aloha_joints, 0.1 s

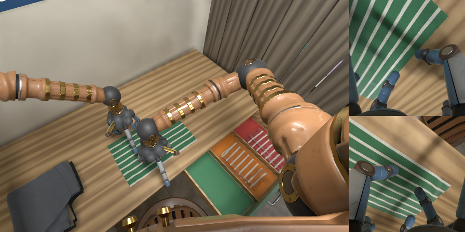R joints 27 70 -120 122 57 -78 3, 410 -3 922, 0 -1 -100, -18 98 -1, 54, tips 0 -37 179, 146 0 158, 0 37 179, -146 0 157. L joints 29 89 -128 103 80 -53 0, 599 118 920, -1 0 -100, -22 98 0, 54, tips 0 37 179, 143 0 160, 0 -37 179, -146 0 158. Torso joints 512. Base. Head -15 57. Camera 106 -16 1743, 52 -14 -84, -26 -97 0
[0.503, 1.556, -2.233, 1.794, 1.388, -0.932, 0.007, 0.27, 0.000, 0.037, 0.179, 0.143, 0.000, 0.160, 0.000, -0.037, 0.179, -0.146, 0.000, 0.158, 0.476, 1.218, -2.086, 2.123, 0.988, -1.365, 0.057, 0.27, 0.000, -0.037, 0.179, 0.146, 0.000, 0.158, 0.000, 0.037, 0.179, -0.146, 0.000, 0.157, 0.512, 0.000, 0.000, 0.000, -0.261, 0.995]

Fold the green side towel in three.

[0.496, 1.547, -2.233, 1.771, 1.390, -0.928, -0.027, 0.27, 0.000, 0.037, 0.179, 0.147, 0.000, 0.156, 0.000, -0.037, 0.179, -0.146, 0.000, 0.157, 0.465, 1.209, -2.087, 2.117, 0.979, -1.357, 0.048, 0.27, 0.000, -0.037, 0.179, 0.145, 0.000, 0.158, 0.000, 0.036, 0.179, -0.146, 0.000, 0.158, 0.512, 0.000, 0.000, 0.000, -0.262, 0.995]
